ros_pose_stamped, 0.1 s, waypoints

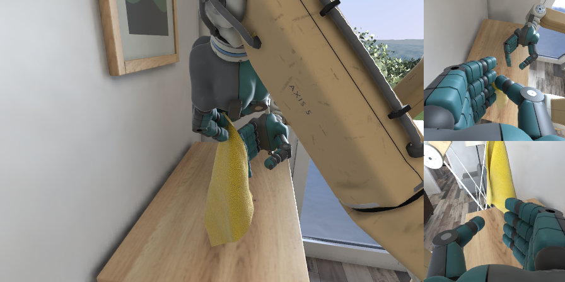R 507 -142 1122, 19 95 -26, 96 -23 -13, 39, tips 0 -34 180, 43 31 184, 14 31 184, -14 31 184, -43 31 184. L 573 26 1299, 17 -72 -68, -97 -23 0, 0, tips 0 14 181, 43 -7 184, 14 -7 184, -14 -7 184, -43 -7 184. Camera 506 472 1423, 19 -91 -38, -98 -20 0
right_pose: {position: {x: 0.5074, y: -0.1422, z: 1.1218}, orientation: {x: -0.646, y: -0.460, z: -0.446, w: 0.415}}
right_gripper: {position: 0.0391}
right_thumb: {thumb_x: 0.0000, thumb_y: -0.0339, thumb_z: 0.1804}
right_index: {index_x: 0.0427, index_y: 0.0310, index_z: 0.1835}
right_middle: {middle_x: 0.0142, middle_y: 0.0310, middle_z: 0.1835}
right_ring: {ring_x: -0.0142, ring_y: 0.0310, ring_z: 0.1835}
right_little: {little_x: -0.0427, little_y: 0.0310, little_z: 0.1835}
left_pose: {position: {x: 0.5734, y: 0.0257, z: 1.2991}, orientation: {x: 0.718, y: -0.568, z: 0.314, w: 0.251}}
left_gripper: {position: 0.0000}
left_thumb: {thumb_x: 0.0000, thumb_y: 0.0142, thumb_z: 0.1806}
left_index: {index_x: 0.0427, index_y: -0.0068, index_z: 0.1839}
left_middle: {middle_x: 0.0142, middle_y: -0.0068, middle_z: 0.1839}
left_ring: {ring_x: -0.0142, ring_y: -0.0068, ring_z: 0.1839}
left_little: {little_x: -0.0427, little_y: -0.0068, little_z: 0.1839}

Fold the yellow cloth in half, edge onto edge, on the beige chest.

right_pose: {position: {x: 0.5072, y: -0.1427, z: 1.1219}, orientation: {x: -0.646, y: -0.460, z: -0.446, w: 0.415}}
right_gripper: {position: 0.0390}
right_thumb: {thumb_x: 0.0000, thumb_y: -0.0343, thumb_z: 0.1804}
right_index: {index_x: 0.0427, index_y: 0.0309, index_z: 0.1836}
right_middle: {middle_x: 0.0142, middle_y: 0.0309, middle_z: 0.1836}
right_ring: {ring_x: -0.0142, ring_y: 0.0309, ring_z: 0.1836}
right_little: {little_x: -0.0427, little_y: 0.0309, little_z: 0.1836}
left_pose: {position: {x: 0.5728, y: 0.0263, z: 1.2993}, orientation: {x: 0.698, y: -0.593, z: 0.304, w: 0.262}}
left_thumb: {thumb_x: 0.0000, thumb_y: 0.0043, thumb_z: 0.1768}
left_index: {index_x: 0.0427, index_y: -0.0019, index_z: 0.1823}
left_middle: {middle_x: 0.0142, middle_y: -0.0021, middle_z: 0.1819}
left_ring: {ring_x: -0.0142, ring_y: -0.0021, ring_z: 0.1819}
left_little: {little_x: -0.0427, little_y: -0.0021, little_z: 0.1819}
